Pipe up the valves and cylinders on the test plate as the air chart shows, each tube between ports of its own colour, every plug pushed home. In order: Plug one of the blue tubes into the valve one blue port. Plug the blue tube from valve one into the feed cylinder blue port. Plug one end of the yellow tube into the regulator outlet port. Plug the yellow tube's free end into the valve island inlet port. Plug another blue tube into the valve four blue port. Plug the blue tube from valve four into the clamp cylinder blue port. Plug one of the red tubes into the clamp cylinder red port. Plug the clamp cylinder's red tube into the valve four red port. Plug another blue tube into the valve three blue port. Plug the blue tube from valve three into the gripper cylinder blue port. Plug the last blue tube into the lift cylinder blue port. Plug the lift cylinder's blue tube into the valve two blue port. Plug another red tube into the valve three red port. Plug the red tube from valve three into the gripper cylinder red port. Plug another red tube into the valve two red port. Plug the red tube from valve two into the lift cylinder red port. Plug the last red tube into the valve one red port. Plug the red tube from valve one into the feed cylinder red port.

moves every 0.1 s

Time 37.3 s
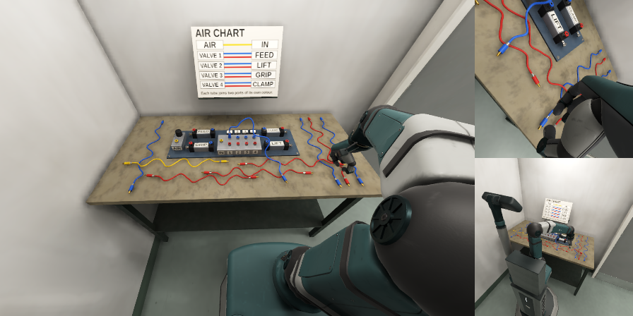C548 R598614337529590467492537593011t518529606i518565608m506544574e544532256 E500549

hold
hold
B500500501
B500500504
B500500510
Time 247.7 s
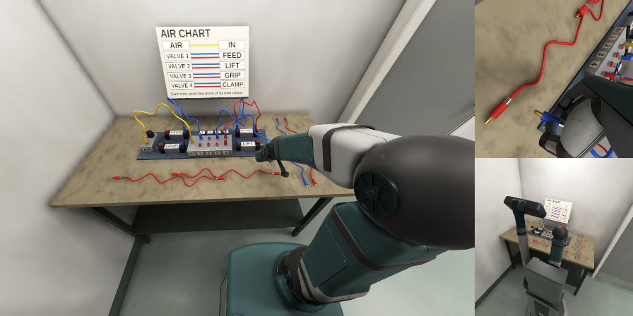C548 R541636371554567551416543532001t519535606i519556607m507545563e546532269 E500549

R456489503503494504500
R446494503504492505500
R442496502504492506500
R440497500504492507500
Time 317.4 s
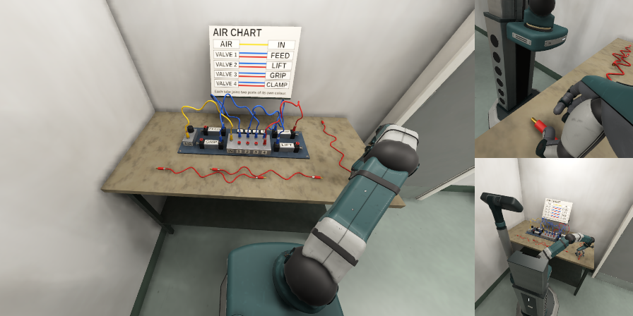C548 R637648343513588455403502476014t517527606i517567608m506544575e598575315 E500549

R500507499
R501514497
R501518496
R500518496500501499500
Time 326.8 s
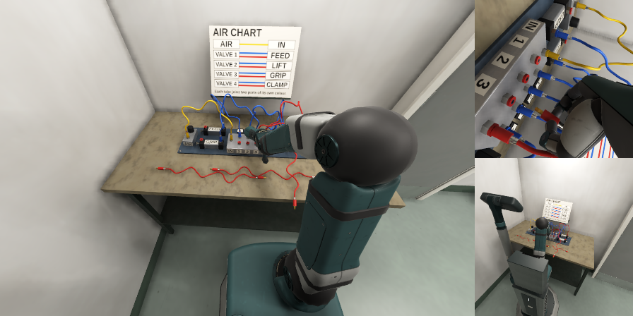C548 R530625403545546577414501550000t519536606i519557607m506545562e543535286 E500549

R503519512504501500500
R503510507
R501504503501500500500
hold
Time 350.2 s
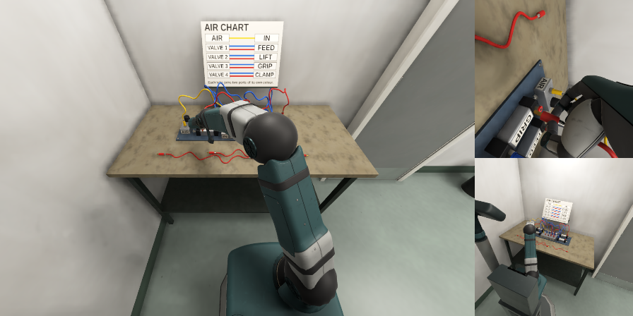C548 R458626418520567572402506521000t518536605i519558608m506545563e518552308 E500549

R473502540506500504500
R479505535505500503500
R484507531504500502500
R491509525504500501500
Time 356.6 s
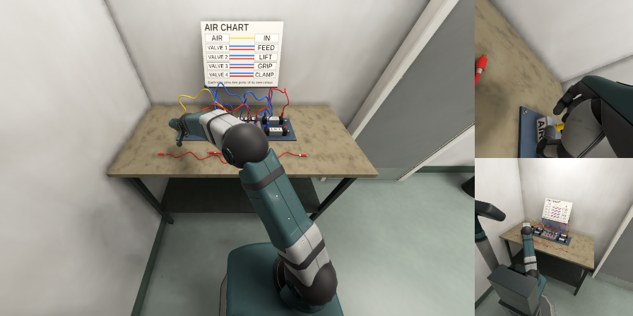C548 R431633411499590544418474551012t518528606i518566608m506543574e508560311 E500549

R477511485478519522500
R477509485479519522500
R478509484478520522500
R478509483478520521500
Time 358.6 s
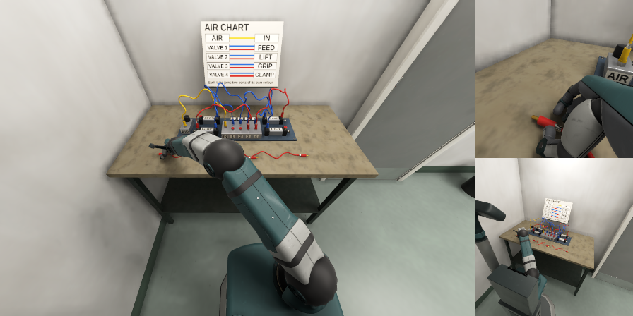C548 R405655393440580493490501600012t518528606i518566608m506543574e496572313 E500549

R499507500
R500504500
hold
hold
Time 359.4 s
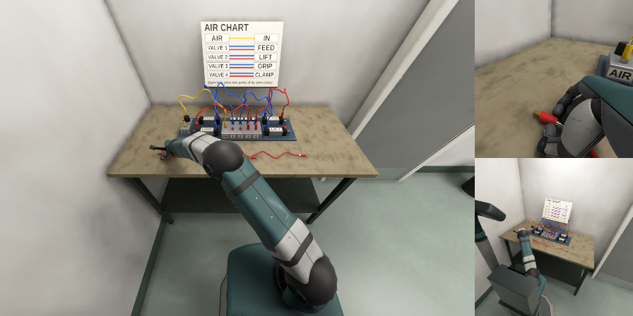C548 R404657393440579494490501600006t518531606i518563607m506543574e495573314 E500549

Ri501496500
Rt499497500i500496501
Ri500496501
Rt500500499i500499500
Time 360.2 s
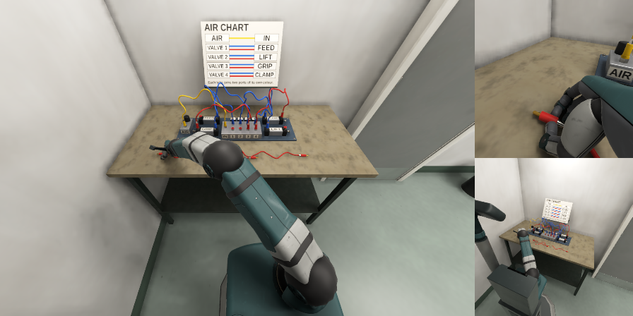C548 R404657393440580493490501600001t518534605i519557607m506544572e495574314 E500549

Rt503521488i504481487m500500497
Rt503521487i504480486m500500497
Rt503521487m500500497
Rm500500497
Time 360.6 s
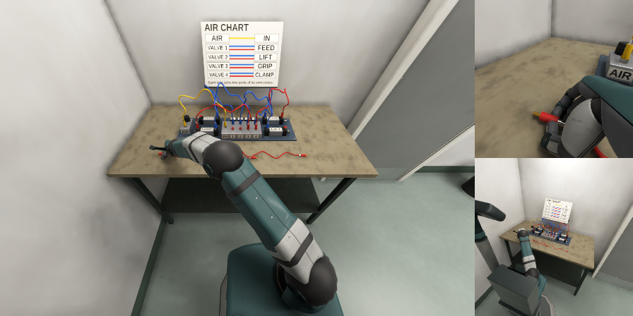C548 R404657393440579493490501600000t517535605i519558608m506544569e495573314 E500549

hold
R499497500m500500497
R499489500
R499480500m500500497
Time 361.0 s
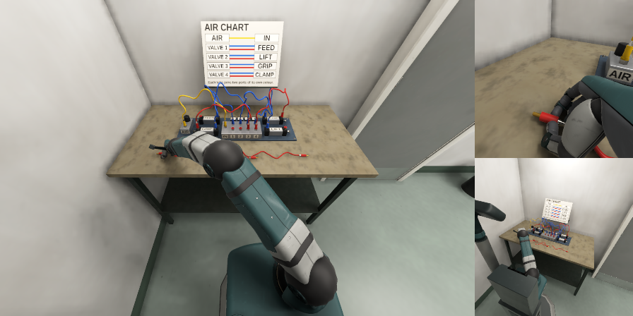C549 R404655393440580493490501600000t517536605i519558608m506544565e496573313 E500549

R500475499t503517490i503482488m500501497
R500476499t503513493i503486491
R500481500t502509496i501489494m500501498
R500488500i502489494
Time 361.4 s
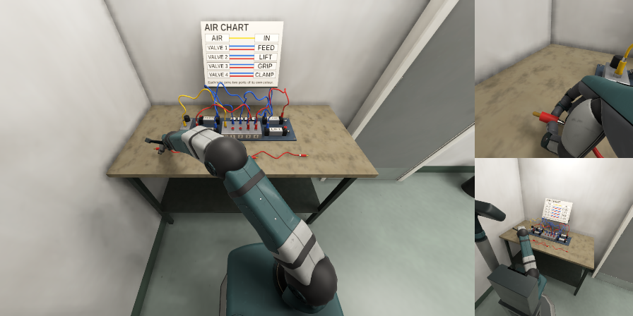C548 R404646393440579493490501600001t517536606i518558608m506545562e498569311 E500549

R501495500t502509495
hold
hold
R507491502502498497500
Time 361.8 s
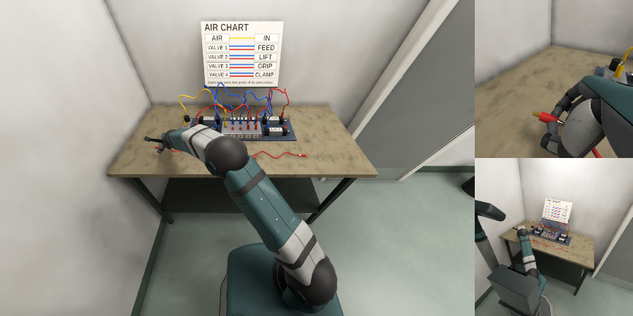C548 R404645393440580493490501600001t517535605i518558608m506545561e498568311 E500549

R516483504505496495500
R532480505509493491500t502511495m500500501
R546485505512490487500t502510495
R554488504514489484500
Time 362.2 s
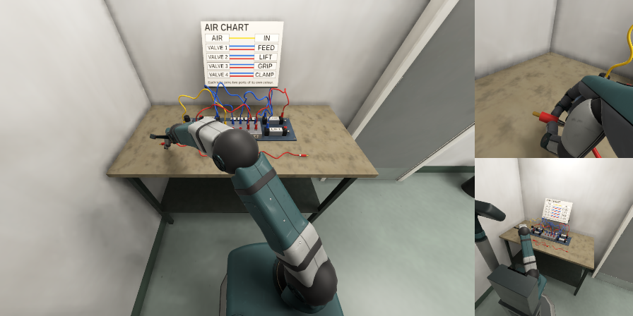C548 R416638395450587498481491598001t517535605i518558608m506545562e505560309 E500549

R557491503514489483500t502512494i503488493
R558492502514488483500t502514492i503486491
R558493502514488482500t502516491i502484489
R558493502515489482500t503519489i498482488
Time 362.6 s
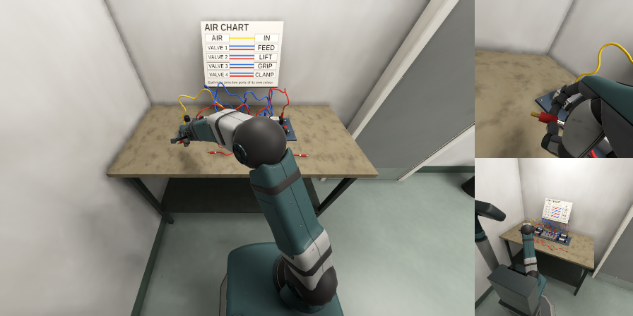C548 R437636396468594509464479591001t516535606i522557608m506545562e516550304 E500549

R559493502515489482500t505520487i503480486
R559493503515489481500t505521486i504480485
R559493505515489480500
R558493508515489479500
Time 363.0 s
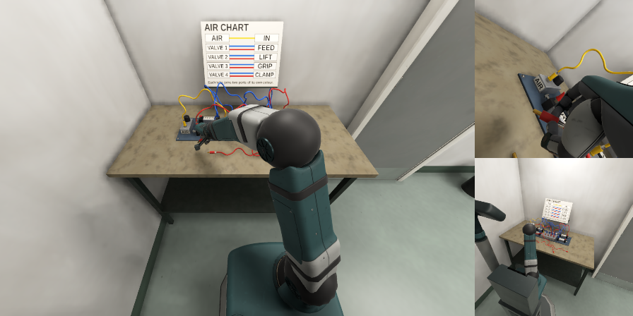C548 R465632398493595529442472577001t517536605i519557608m506545562e526543298 E500549

R557492511515490478500
R556491516516490477500
R555491521516490476500
R551492528516490475500t504519488i504481487
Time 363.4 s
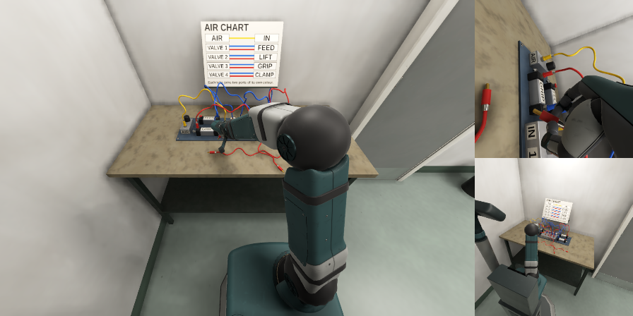C548 R485629403513587548426476563000t517536605i519557608m506545562e533540295 E500549

R546493534516491475500t504517490i504483489
R538496540514492477500t504518489i504482488
R531498543512494480500t503520487i504481486
R523502540509496485500t503521486i505480485
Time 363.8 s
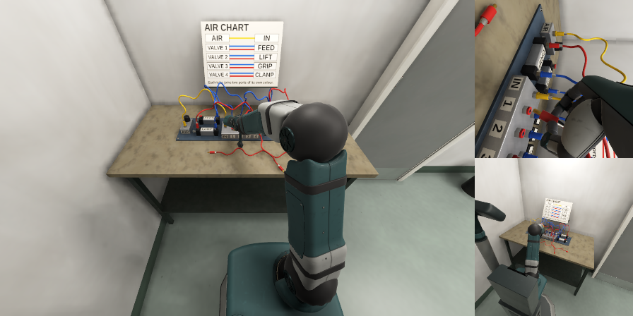C548 R504626421533565568413494548001t517536605i518557608m506545562e535543302 E500549

R516505534507497489500t503521487
R511508526505499493500
R508509519
R505506511t503519488i504481487
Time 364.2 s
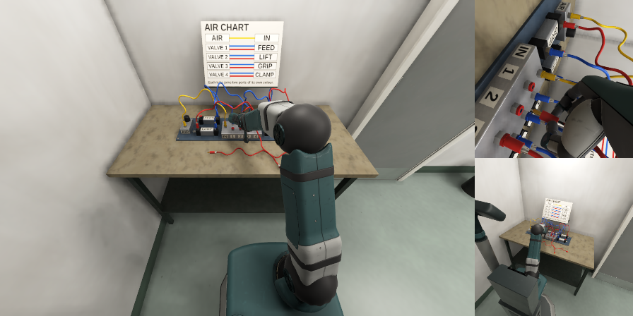C548 R509628432538556573411500546000t517536605i518557608m506545562e534548310 E500549

Rt503516491i504484490m500500499
Rt502512494i503488493
Rt502509495i502490494
hold
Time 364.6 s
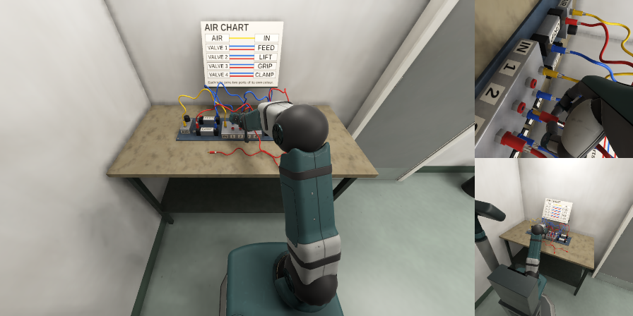C548 R510629434539556574412500547001t517536606i519557608m506545562e534549311 E500549

Rm500500501
R499500499
hold
hold
hold
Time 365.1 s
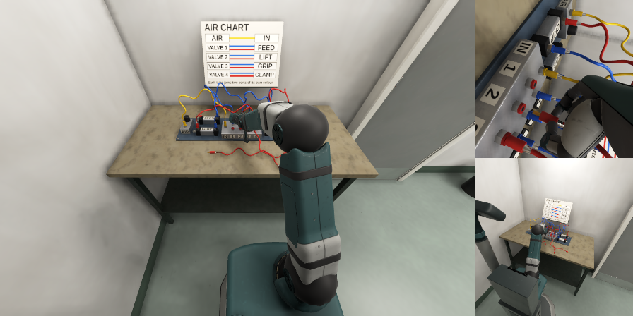C548 R509629433539556574411500547001t518535605i518557608m506545562e534549311 E500549

R500506502
R500511504
R500514503
R500511501
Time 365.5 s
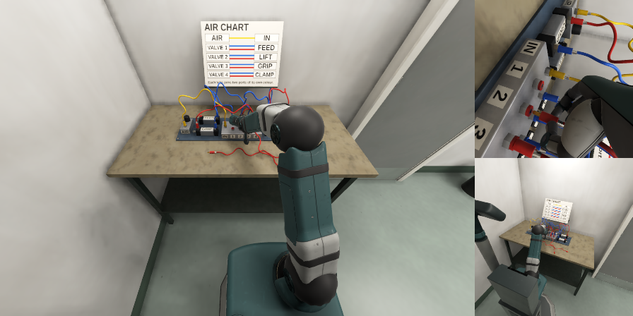C548 R509633434539556573412500547001t518535605i518558608m506545562e534551313 E500549

R499508499
R498505498
hold
R499503499t502512494i503488492
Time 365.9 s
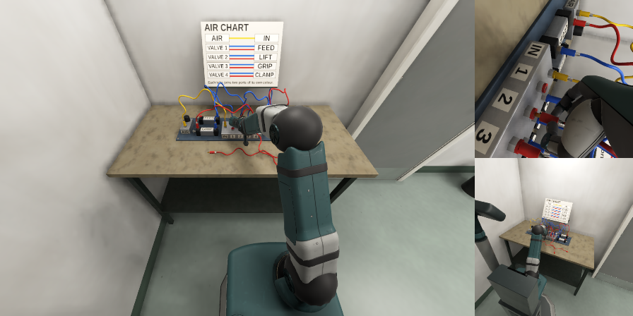C548 R509634434539556574411500546001t517535605i518557608m506545562e534551314 E500549

Rt502514493i503486491
R500502500t503516491i504484489
R500502500t503519489i504481487
R500506500t504521487i505479485
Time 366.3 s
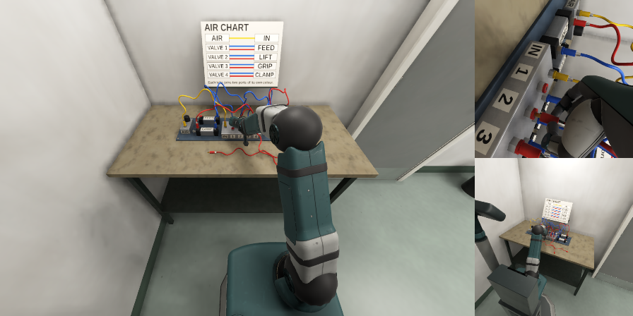C548 R509635434539555574411500546001t516535605i518557608m506545562e534551314 E500549

R500511500
R501514499
R501515499
hold
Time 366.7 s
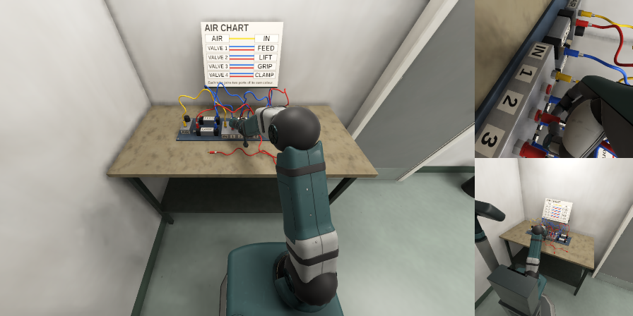C548 R509637435538555574412499547001t514536605i518558608m506545562e533552316 E500549

R501513500
hold
hold
R502512501
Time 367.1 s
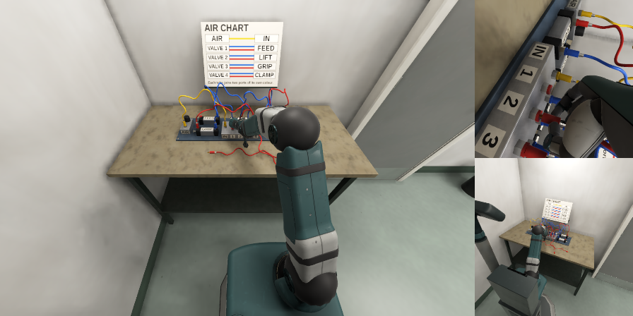C548 R509637435538555574412499547001t514536605i518558608m506545562e533552316 E500549

hold
R502512500
R502512499
R501512499
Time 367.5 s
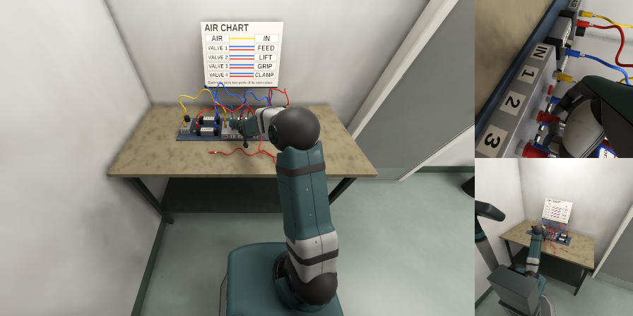C548 R509637434538555574412499547001t515536605i518558608m506545562e533552316 E500549

R500510500
R500509501
R501509502
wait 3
R501503501
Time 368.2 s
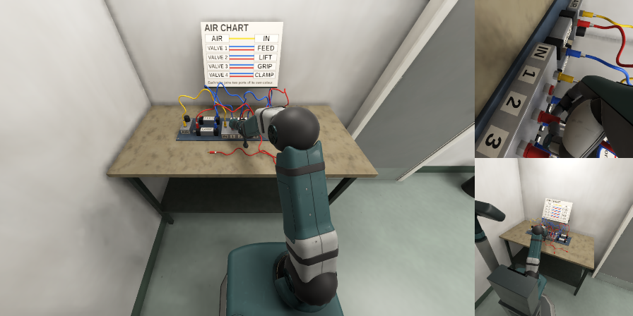C548 R509637434538555574412499547001t515536605i518558608m506545562e533553316 E500549

R500498501
R500497501
hold
Rt504519489i504481487
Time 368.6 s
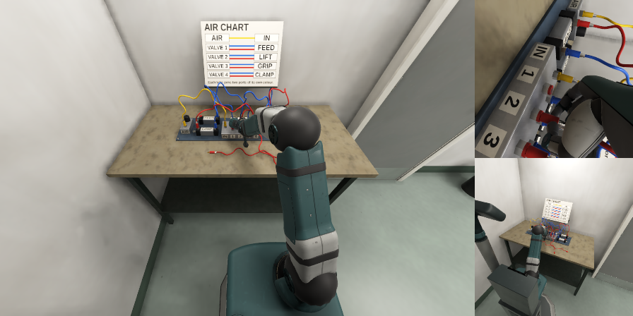C548 R509637434539556574411500546001t516536605i518557608m506545562e533552315 E500549

Rt504521486i505480485
Rt503517490i503484489
Rt501506497i501494497
Rt500499500i500501500
R500499500t499496501i499503500
Rt500495501i499505500
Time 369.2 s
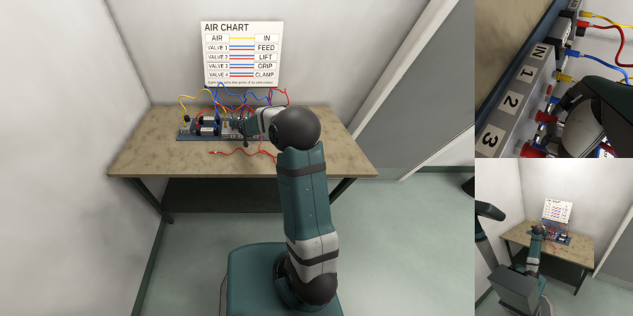C548 R509637434539555574411500546003t516534606i518559608m506545562e533552315 E500549

Rt500493500i499507499m500499505
Rt501495500m500498507
Rt501499500i500503500m500499508
Rm500499507
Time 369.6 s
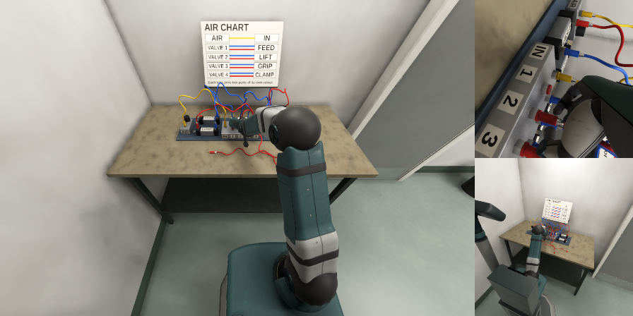C548 R509636434539556574411500546012t517528606i518566608m506543569e533552315 E500549

R500501500m500500507
Ri500499500m500501506
Rm499501506
hold
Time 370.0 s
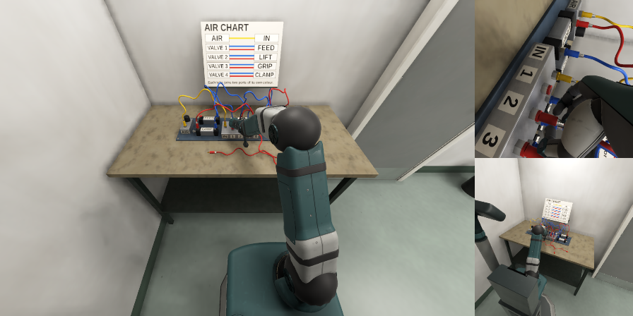C548 R509636434538556574411500546010t517529606i518565608m506543574e533552315 E500549

Rm499501504
Rm500502503
R499501500t500497500i499503500
R496498493500499500500m500502502
R491494484500498500500
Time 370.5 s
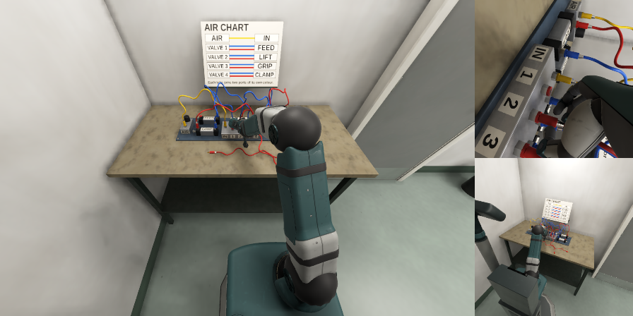C549 R508636432538556574411500546014t517527606i517567608m506544577e533551314 E500549

R488487476500497499500m500500499
R488482473499496499500m500500498
R490481472497496498500
R495483472493496495500m500499498
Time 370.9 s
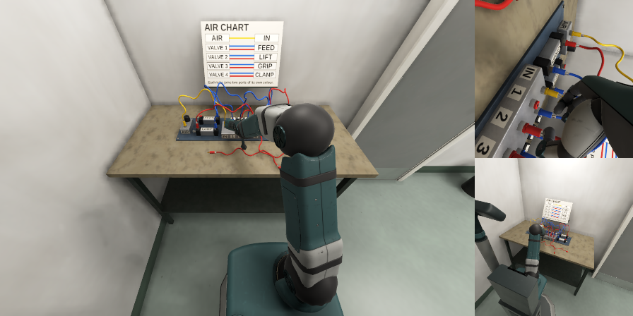C548 R504631424535555575409501542015t517526606i517568608m506544576e533545305 E500549

R507492472485495488500
R518502471477494482500
R526508472472493480500
R530509473471492480500
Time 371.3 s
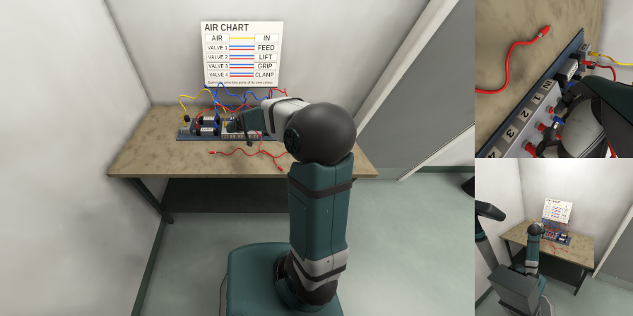C548 R509630410542566562409531529014t517526606i517568608m506543574e536541298 E500549

R532510474470491481500
R532511475469489483500
R532511475468489485500
R533510475468488487500
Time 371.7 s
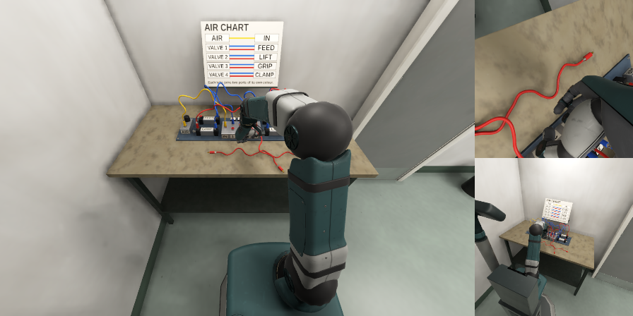C548 R522634398552576539419558497014t517526606i517568608m506543574e537543303 E500549

R534509475467488490500
R534509476467487492500
R534509476466487495500
R533508475465488498500
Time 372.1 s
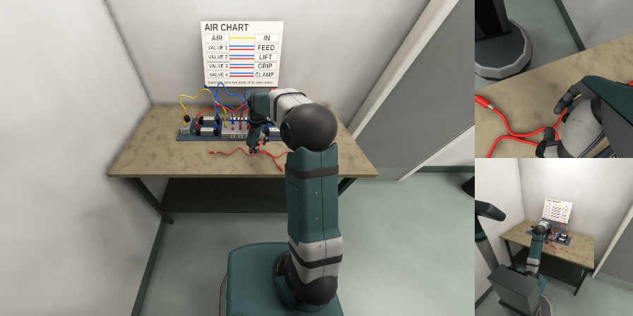C548 R536638387556582514430556455014t517526606i517568608m506543574e539550313 E500549

R532508475465489501500
R531509476466490504500
R530512477467491506500
R527515479470493508500
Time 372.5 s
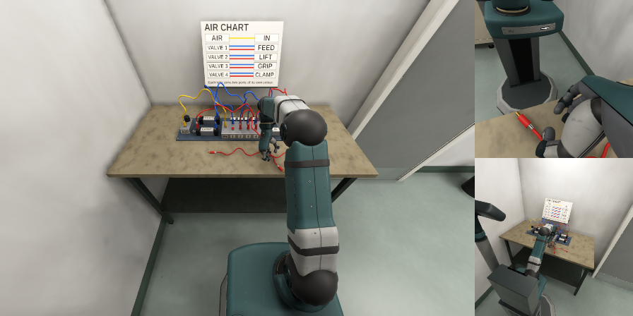C548 R547641377553584487437529428014t517526606i517568608m506543574e543561325 E500549

R520519484478496506500
R512519490487499504500
R505512495
hold
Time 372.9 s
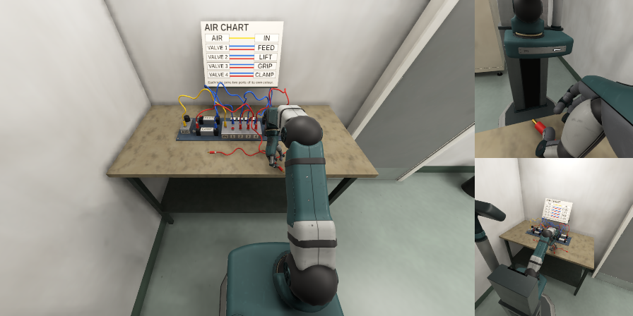C549 R555648370547582467439503421014t517526606i517568608m506543574e546568331 E500549

hold
hold
hold
hold
R502508499499501500500
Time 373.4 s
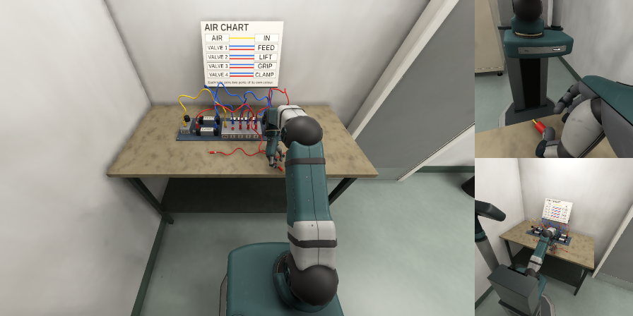C548 R554648370547582467439503421014t517526606i517568608m506543574e546568331 E500549

R505515497497502499500
R506519496497502499500
R505517496498502499500
R503515497
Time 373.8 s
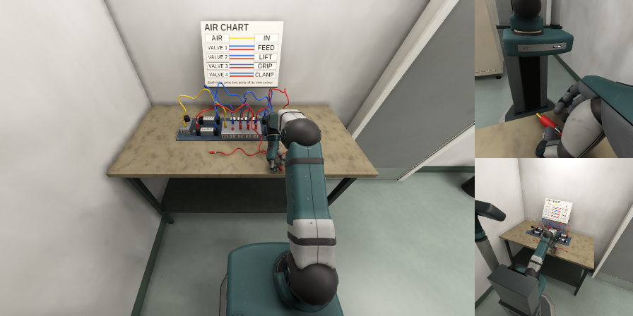C548 R556654369547580463437501422014t517526606i517568608m506543574e547572334 E500549

R502511499
R501506499500500500500
hold
Ri500500501
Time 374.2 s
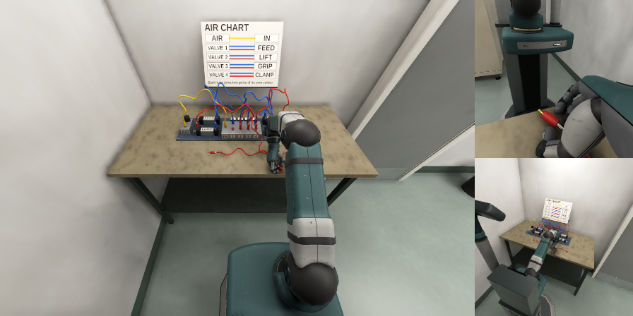C548 R557657369547580462437501423014t517526606i517568607m506543574e548573335 E500549

R500503500
Rt500505500i500496501
hold
Ri500496501
Ri500496501
